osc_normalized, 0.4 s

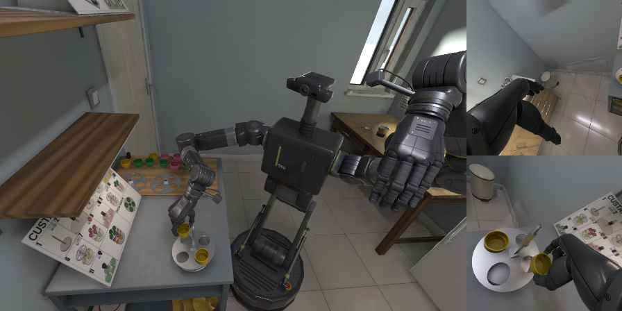R 514 -226 93, 0 0 -100, 98 -18 0, 28, tips 16 17 124, 15 75 125, 6 45 63, -10 43 56, -22 42 51. L 421 245 529, 0 0 -100, -100 0 0, 96, tips 15 12 123, 21 -106 124, 4 -106 125, -13 -107 122, -28 -104 102. Base. Camera 863 160 783, -72 -42 -56, -55 83 9

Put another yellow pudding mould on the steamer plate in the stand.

[0.028, 0.058, -0.025, -0.002, 0.002, 0.000, 0.74, 0.000, 0.000, 0.000, 0.000, 0.000, 0.000, 0.000, 0.000, 0.000, 0.000, 0.000, 0.000, 0.000, 0.000, 0.000, -0.001, -0.001, 0.001, 0.000, 0.000, 0.000, -1.00, 0.000, 0.000, 0.000, 0.000, 0.000, 0.000, 0.000, 0.000, 0.000, 0.000, 0.000, 0.000, 0.000, 0.000, 0.000, 0.000, 0.000, 0.000]
